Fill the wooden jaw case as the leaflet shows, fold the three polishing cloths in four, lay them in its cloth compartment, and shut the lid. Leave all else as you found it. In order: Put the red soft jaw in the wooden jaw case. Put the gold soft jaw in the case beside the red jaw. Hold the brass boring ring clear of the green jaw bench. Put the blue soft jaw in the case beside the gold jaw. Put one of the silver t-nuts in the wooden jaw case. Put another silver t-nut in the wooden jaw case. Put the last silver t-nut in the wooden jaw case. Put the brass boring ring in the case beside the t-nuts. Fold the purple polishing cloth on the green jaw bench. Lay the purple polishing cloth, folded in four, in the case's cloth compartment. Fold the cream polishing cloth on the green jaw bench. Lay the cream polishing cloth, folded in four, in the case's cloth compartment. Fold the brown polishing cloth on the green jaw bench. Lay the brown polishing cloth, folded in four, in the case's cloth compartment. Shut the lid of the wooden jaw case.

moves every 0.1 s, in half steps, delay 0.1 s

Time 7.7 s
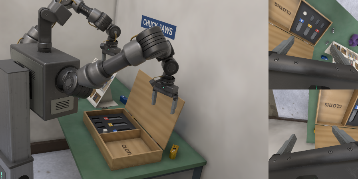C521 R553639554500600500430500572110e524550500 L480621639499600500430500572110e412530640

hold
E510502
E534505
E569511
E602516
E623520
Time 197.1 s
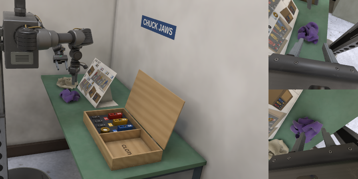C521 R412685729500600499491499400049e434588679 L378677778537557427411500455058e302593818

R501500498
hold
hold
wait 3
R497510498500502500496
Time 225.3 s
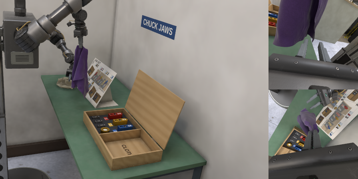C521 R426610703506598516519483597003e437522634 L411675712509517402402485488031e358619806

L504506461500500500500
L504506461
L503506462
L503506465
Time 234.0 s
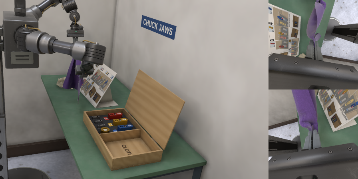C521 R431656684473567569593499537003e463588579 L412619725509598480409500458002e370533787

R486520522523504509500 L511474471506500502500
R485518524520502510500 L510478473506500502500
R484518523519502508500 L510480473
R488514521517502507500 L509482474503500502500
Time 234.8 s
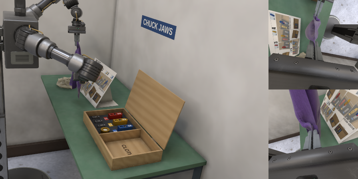C521 R426662692469545584594500534003e460608577 L416611715506599487409500458002e376526774

R496502505
hold
hold
hold
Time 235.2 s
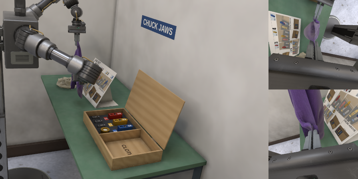C521 R426663694469542585594500534003e459610577 L417610713506599487410500457002e376525772

L500500500
hold
R500500500500500500540
R500500500500500500540
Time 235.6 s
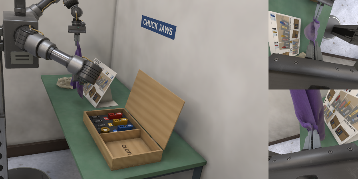C521 R426663694469542585594500534003e459610577 L417610713506599487410500457002e376525772

R500500500500500500539
hold
hold
hold
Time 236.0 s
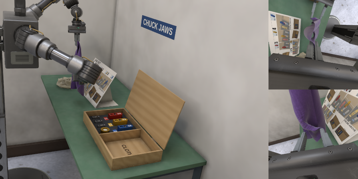C521 R426663694469542585594500534045e459610577 L417610713506599487410500457002e376525772

hold
hold
hold
hold
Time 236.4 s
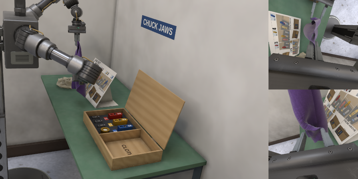C521 R426663694469542585594500534045e459610577 L417610713506599487410500457002e376525772

R499498502
hold
hold
hold
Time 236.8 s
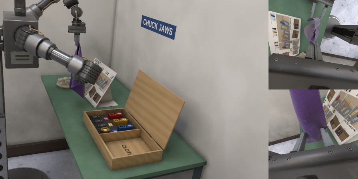C521 R426663694469542585594500534045e459610577 L417610713506599487410500457002e376525772

hold
R501502496502500501500
R502504487503498502500
R508508476509498504500
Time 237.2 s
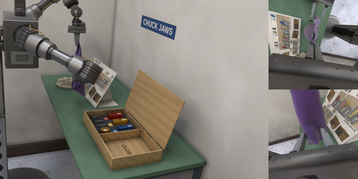C521 R426663694469542585594500534045e459610577 L417610713506599487410500457002e376525772

R513508465514498505500
R517514453517498507500
R518514444520496507500
R520516438521496508500
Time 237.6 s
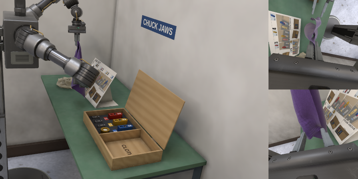C521 R428664688467535588594500535045e455612570 L417610713506599487410500457002e376525772

R521514441521496508500
R519514447520496507500e479508468
R514512456517496507500e484510478
R511510468513496507500
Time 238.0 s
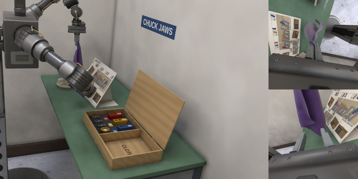C521 R431667677463521591593500538045e450615561 L416610713506599487410500457002e376525772

R507506480509498504500
R504502491
hold
hold
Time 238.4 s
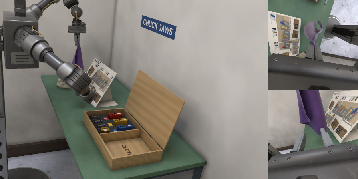C521 R433668672461514591592500539045e448617558 L417610713506599487410500457002e376525772

hold
hold
hold
hold
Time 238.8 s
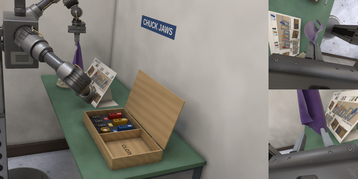C521 R433668672461514591592500539045e448617558 L417610713506599487410500457002e376525772

hold
hold
hold
hold
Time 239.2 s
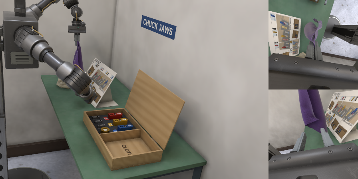C521 R433668672461514591592500539045e448617559 L417610713506599487410500457002e376525772

hold
hold
hold
hold
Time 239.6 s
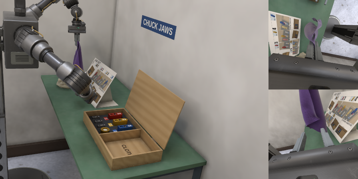C521 R433668672461514591592500539045e448617559 L417610713506599487410500457002e376525772

hold
hold
hold
hold
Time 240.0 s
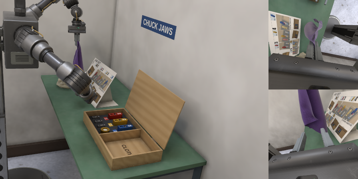C521 R433668672461514591592500539045e448617559 L417610713506599487410500457002e376525772

hold
hold
hold
hold
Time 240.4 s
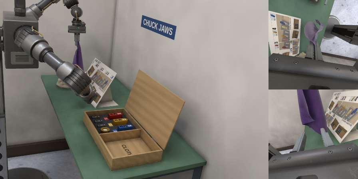C521 R433668672461514591592500539045e448617559 L417610713506599487410500457002e376525772

hold
hold
hold
R500500500500500500490 L500500500500502500500
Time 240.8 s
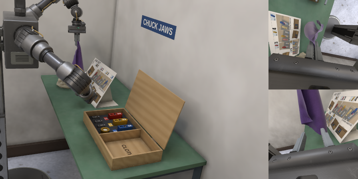C521 R433668672461514591592500539045e448617559 L417610713506599487410500457002e376525772

L502500501500504500500
R499498502500498500500 L502500501502506501500
L502500501503508500500
R499498502500496500500 L503500502501512498500
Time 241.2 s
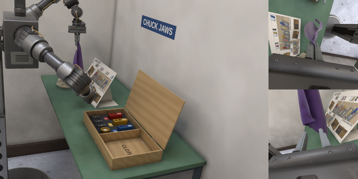C521 R433668672461514591592500540035e448617559 L417610713505599487408500460002e376525772

L504500501502514497500
R499498502500496500500 L506500502502516497500
R499498502500496500500 L506500502502520497500
R499496502500496500500 L508500503502522497500
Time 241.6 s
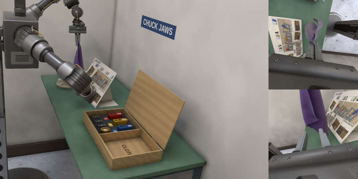C521 R433668672459514590591500542035e449616559 L418610714506599488405502469002e377525771

R499496502500496500500 L508500503502526497500
R499496502500496500500 L509500501504528495500
R499498502500496500500 L509500501504530495500
R497498500500496500500 L509500501504530495500e501492488
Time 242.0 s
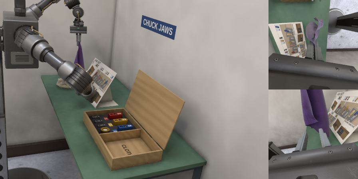C521 R433667673456514589590500544035e449616560 L419610714506599489401505485002e377525771

R497498500500496500500 L510500503505532496500
R499496502500496500500 L510500503505532496500
R499496502500496500500 L510500503504532495500
R499496502500496500500 L510500503504532495500
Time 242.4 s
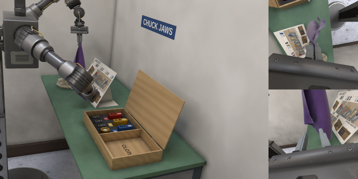C521 R433667673454514588589500546035e450615561 L421611714507599490400507505002e377524769

R499498502500496500500 L510500503504532495500
R499498502500496500500 L510500503504532495500
R500498500498496499500 L510500503504532495500
R500498500498494499500 L510500503504532495500
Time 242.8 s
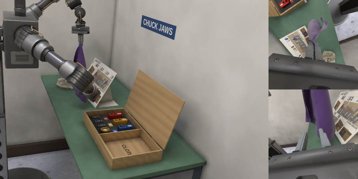C521 R432667673452514587587500549035e451615562 L423611715508599491404510526002e378523768

R499496502 L510502503505532496500
R498496503500496500500 L510502503505532496500
R498498503500496500500 L510500503504532495500
R499498502500496500500 L510500503504532495500
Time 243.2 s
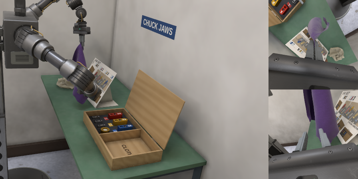C521 R432666673449514585586500551035e452614563 L425611715508599492412511545002e378523767

R499498502500496500500 L510500503504530495500e497494490
R499496502500496500500 L510502503504528495500
R499496502500496500500 L509500501504528495500
R500496500500496500500 L508500503502524497500
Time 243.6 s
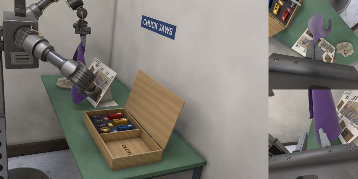C521 R432666674447514584585500553035e452614564 L427611716510599492422513562002e378522765

R499498502500496500500 L506500502504522498500
R499498502500496500500 L506500502502518497500
R499498502500496500500 L506500502502518497500
R500498500500496500500 L504498501501514498500
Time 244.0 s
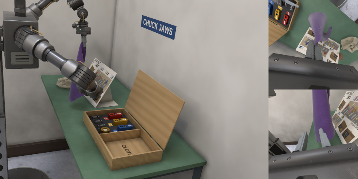C521 R432665674445514582583500555035e453613565 L429611716511599492432513572002e378522765

L503498500501512498500
R497498500500498500500 L503500500501508498500
R497498500500498500500
L500500500500502500500
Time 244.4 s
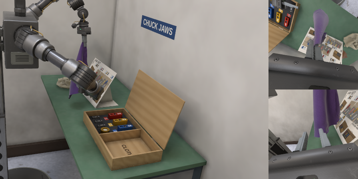C521 R432665674443514581582500557035e454613566 L429611716511599492438513577002e378522765

hold
hold
hold
R500500500
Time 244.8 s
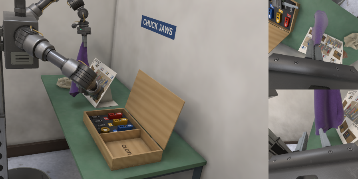C521 R432665674443514581582500557035e454613566 L429611716511599492438513577002e378522765

hold
hold
hold
hold
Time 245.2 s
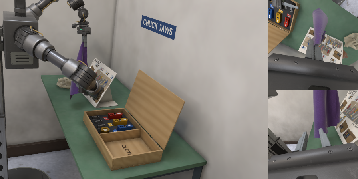C521 R432665674443514581582500557035e454613566 L429611716511599492438513577002e378522765

hold
hold
hold
hold
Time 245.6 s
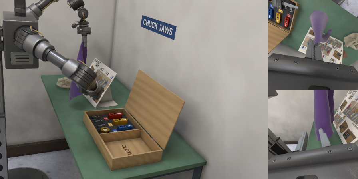C521 R432665674443514581582500557035e454613566 L429611716511599492438513577002e378522765

hold
hold
hold
hold
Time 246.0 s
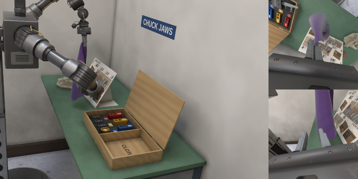C521 R432665674443514581582500557035e454613566 L429611716511599492438513577002e378522765

hold
hold
hold
hold
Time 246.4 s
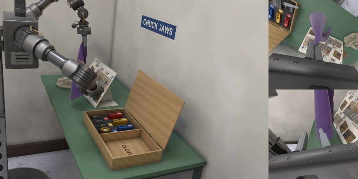C521 R432665674443514581582500557035e454613566 L429611716511599492438513577002e378522765

hold
hold
hold
hold
